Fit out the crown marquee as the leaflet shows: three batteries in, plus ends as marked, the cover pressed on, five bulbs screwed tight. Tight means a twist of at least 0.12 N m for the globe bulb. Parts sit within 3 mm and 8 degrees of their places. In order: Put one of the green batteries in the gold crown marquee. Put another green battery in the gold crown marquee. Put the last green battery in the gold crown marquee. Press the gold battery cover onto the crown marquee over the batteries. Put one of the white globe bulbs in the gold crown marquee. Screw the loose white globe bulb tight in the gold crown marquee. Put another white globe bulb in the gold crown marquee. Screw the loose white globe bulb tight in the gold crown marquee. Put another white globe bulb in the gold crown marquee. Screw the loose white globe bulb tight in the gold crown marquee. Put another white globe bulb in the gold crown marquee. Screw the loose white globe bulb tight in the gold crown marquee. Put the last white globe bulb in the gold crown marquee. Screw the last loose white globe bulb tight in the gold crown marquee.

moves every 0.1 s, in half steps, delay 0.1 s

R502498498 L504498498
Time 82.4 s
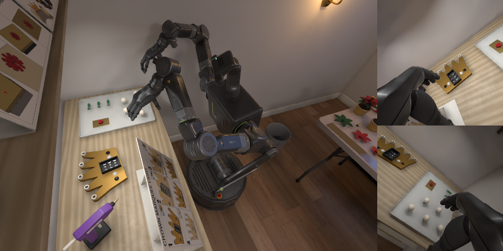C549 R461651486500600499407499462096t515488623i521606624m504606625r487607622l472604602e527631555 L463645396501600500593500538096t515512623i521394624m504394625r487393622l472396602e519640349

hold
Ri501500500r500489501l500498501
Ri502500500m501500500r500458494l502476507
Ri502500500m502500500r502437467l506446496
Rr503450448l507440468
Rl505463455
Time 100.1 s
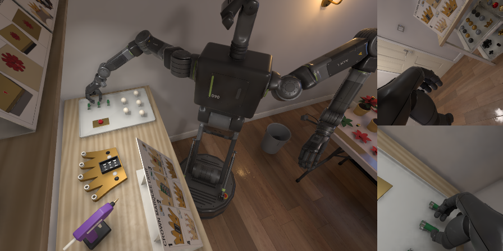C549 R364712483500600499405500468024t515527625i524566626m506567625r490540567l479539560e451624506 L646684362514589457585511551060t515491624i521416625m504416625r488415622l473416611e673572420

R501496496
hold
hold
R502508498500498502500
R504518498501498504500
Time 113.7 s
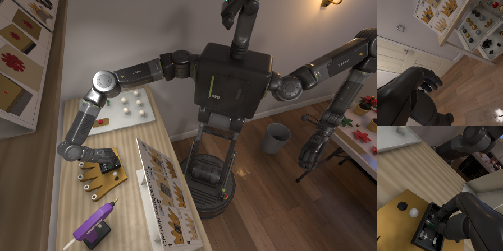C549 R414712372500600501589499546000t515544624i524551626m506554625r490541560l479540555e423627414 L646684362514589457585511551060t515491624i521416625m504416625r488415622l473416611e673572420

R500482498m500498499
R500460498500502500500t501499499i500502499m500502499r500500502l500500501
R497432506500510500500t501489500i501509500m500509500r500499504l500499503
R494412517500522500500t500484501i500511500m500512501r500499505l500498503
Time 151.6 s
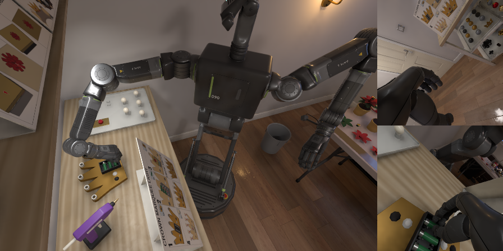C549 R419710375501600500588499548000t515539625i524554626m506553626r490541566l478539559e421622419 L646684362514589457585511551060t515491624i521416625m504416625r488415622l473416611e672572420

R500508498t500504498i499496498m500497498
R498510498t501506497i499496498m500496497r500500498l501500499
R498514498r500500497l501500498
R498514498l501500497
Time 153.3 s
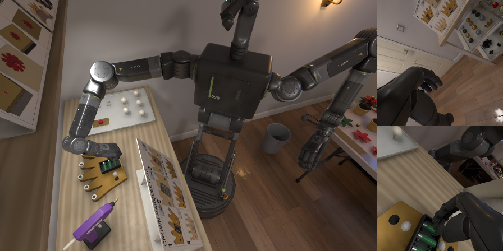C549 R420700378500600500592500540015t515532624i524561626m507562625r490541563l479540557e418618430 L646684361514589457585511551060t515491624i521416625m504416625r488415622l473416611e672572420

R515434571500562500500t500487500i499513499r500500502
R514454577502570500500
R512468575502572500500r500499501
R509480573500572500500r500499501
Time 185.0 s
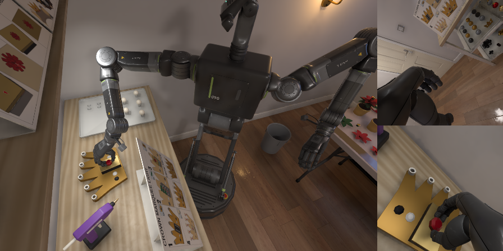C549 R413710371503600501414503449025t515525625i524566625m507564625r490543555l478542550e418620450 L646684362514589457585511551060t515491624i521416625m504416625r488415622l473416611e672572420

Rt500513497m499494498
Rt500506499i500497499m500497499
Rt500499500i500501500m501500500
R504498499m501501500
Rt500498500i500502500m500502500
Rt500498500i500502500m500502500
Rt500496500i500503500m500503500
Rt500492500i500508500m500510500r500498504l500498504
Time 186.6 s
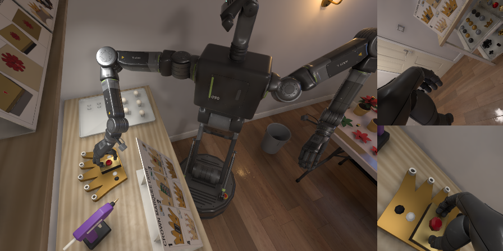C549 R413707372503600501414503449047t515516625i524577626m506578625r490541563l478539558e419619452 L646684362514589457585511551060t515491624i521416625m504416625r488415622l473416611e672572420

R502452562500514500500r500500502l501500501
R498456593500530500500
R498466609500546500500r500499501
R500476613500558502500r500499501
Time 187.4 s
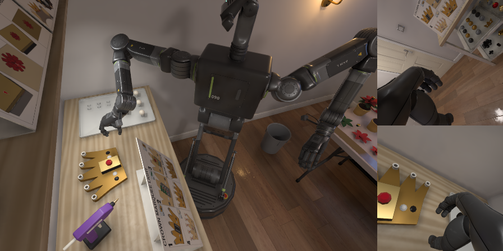C549 R414694410501600499400501508047t515516625i524577626m506578625r490540566l479539559e429618483 L646684362514589457585511551060t515491624i521416625m504416625r488415622l473416611e672572420

R500494611502572502500e535500556
R500494615502570502500e544500563
R499490617502568502500e555504570
R499492617502560500500e563502571
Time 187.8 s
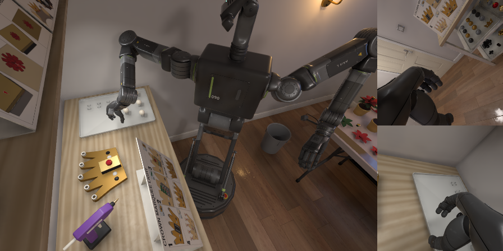C549 R415693437499600499420500560047t515516625i524577626m506578625r490540566l479539559e439619495 L646684362514589457585511551060t515491624i521416625m504416625r488415622l473416611e672572420

R500494613502550500500e571498570
R502494596502534500500e570494560
R499494575502516500500
R500496544
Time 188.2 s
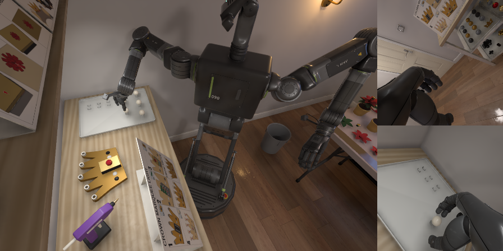C549 R415692456500600500438500578047t515516625i524577626m506578625r490540566l479539559e453618508 L646684362514589457585511551060t515491624i521416625m504416625r488415622l473416611e672572420

R500496516502502502500
hold
R498500496
hold
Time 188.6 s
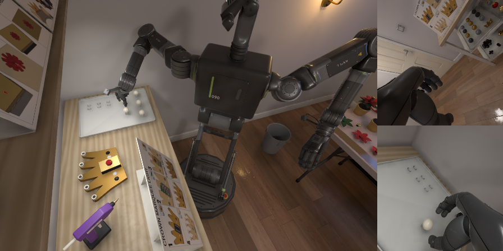C549 R415691460499600501439499579047t515516625i524577626m506578625r490540566l479539559e454617509 L646684362514589457585511551060t515491624i521416625m504416625r488415622l473416611e672572420

B501502498
B508509487
B518520471
B527531456
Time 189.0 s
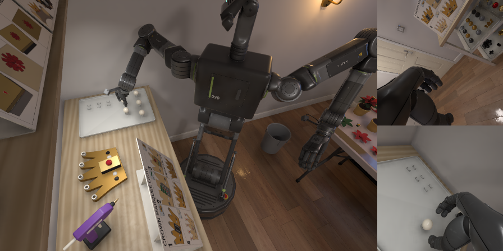C549 R417692463499600500441499581047t515516625i524577626m506578625r490540566l479539559e461617508 L645684358513589456587511549060t515491624i521416625m504416625r488415622l473416611e675572410

B532537447
B534537446
B529532454
R492504509499500498500 B520523467
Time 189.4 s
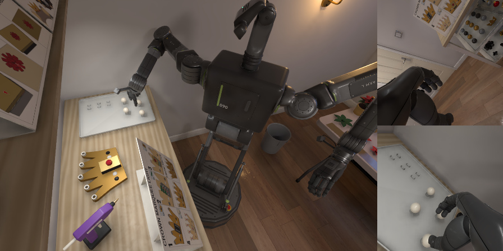C549 R435690461499600501454498589047t515516625i524577626m506578625r490540566l479539559e484617503 L645685323506590456593511535060t515491624i521416625m504416625r488415622l473416611e680572373

B509510485
hold
hold
hold
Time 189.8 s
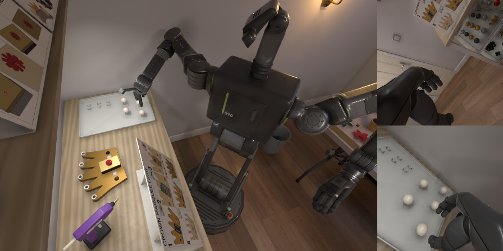C549 R438692464500600501458499591047t515516625i524577626m506578625r490540566l479539559e489617502 L642684316505589455594511531060t515491624i521416625m504416625r488415622l473416611e680571367

hold
hold
R501496491
hold
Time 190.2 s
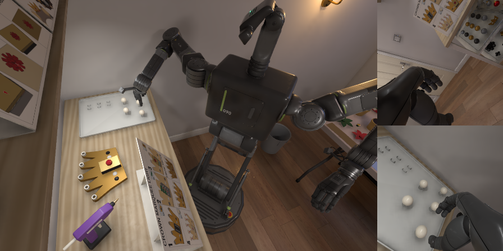C549 R439691463499600501457499590047t515516625i524577626m506578625r490540566l479539559e488617502 L642685316504589455594511531060t515491624i521416625m504416625r488415622l473416611e680572367

hold
R499514503 L498498501
R498528501
R500544500
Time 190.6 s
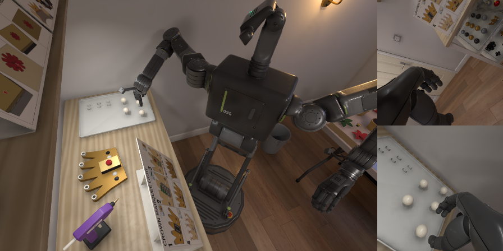C549 R439694464500600501458499591047t515516625i524577626m506578625r490540566l479539559e487617501 L642684316504589455594511531060t515491624i521416625m504416625r488415622l473416611e680572367

R500550500
R499544503
R498532501
R500518500
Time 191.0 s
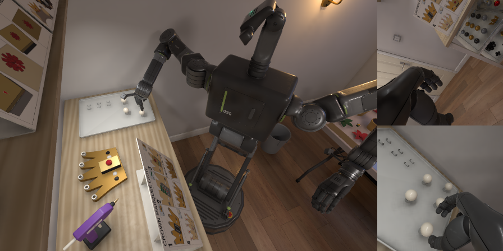C549 R439703464500600501457499590047t515516625i524577626m506578625r490540566l479539559e483618500 L642684316504589455594511531060t515491624i521416625m504416625r488415622l473416611e680572367

hold
R499498498500502500500
hold
hold
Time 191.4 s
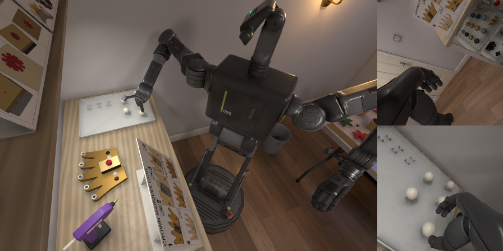C549 R439704464499600501458499591047t515516625i524577626m506578625r490540566l479539559e483619500 L642684316504589455594511531060t515491624i521416625m504416625r488415622l473416611e680572367

R503512497e504508501
R505524496
R505532496
R501532497
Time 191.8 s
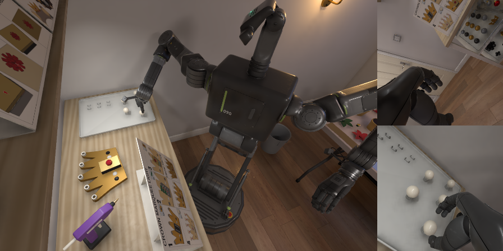C549 R439708464499600501458499591047t515516625i524577626m506578625r490540566l479539559e481620499 L642684316504589455594511531060t515491624i521416625m504416625r488415622l473416611e680572367

R499528498
R499520498
hold
hold
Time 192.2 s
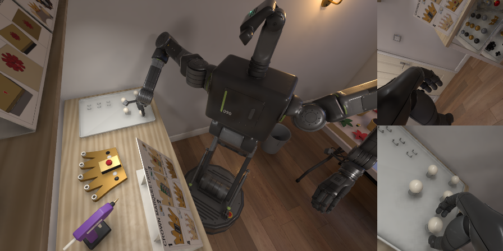C549 R439713464500600501458499591047t515516625i524577626m506578625r490540566l479539559e479621497 L642684316504589455594511531060t515491624i521416625m504416625r488415622l473416611e680572367

hold
hold
R499500498t500504500i500497500m500497500
Rt500506500i500494500m500495500
Rt500506500i500494500m500495500
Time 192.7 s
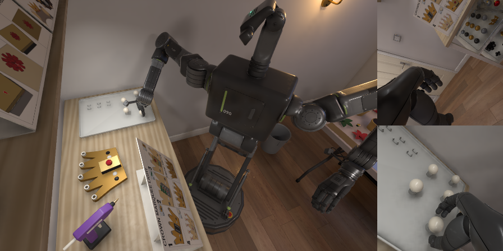C549 R439713464500600501458499591039t515520625i524573626m506574625r490540566l479539559e479621497 L642684316504589455594511531060t515491624i521416625m504416625r488415622l473416611e680572367

R499498498t500506500i500494500m500495500
Rt500505500i500494500m500495500
Rt500505500i500494500m500495500
Rt500500499i500499500m500495500
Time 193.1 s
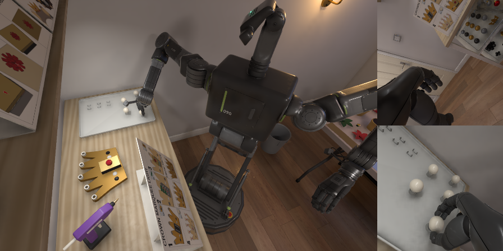C549 R439713464499600501458499591030t515524625i524568626m506569625r490540566l479539559e479621497 L642684316504589455594511531060t515491624i521416625m504416625r488415622l473416611e680572367

Ri500499499m500495500
Rt501504499i500496499m500499500
Rt501512499i499493499m500498499r500500499l500500499
Rt501517497i499492499m500496498r500500497l500500497
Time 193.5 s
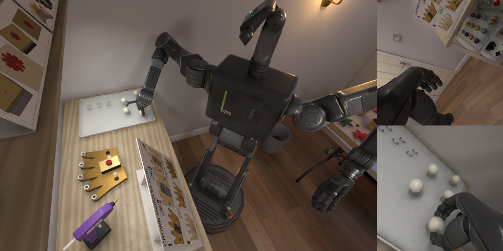C549 R439713464499600501458499591028t515524625i524567626m506567626r490540565l479539559e479621497 L642684316504589455594511531060t515491624i521416625m504416625r488415622l473416611e680572367

Ri499492498m500495498
R499490498t502515496i499490497m500494497r500500497l501500497
R499472496t502515496r500500497
R494452483500498500500t502516496l501501498
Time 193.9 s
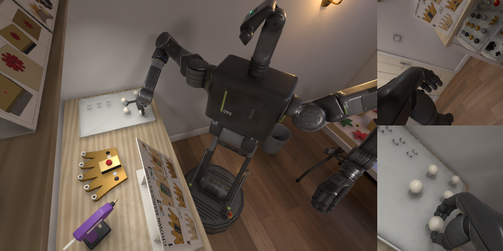C549 R439710464499600501458499591027t514525625i525567626m506566625r491540561l479539555e480621498 L642684316504589455594511531060t515491624i521416625m504416625r488415622l473416611e680572367

R484436461500494500500r500500497l500500498
R470430434500484500500t502517496l500500498e481500490
R455436412500470500500t503519495i498490497m500493498r500501497l500500498e459504475
R448454398500460500500t503520495i498489497l500501498e443500465
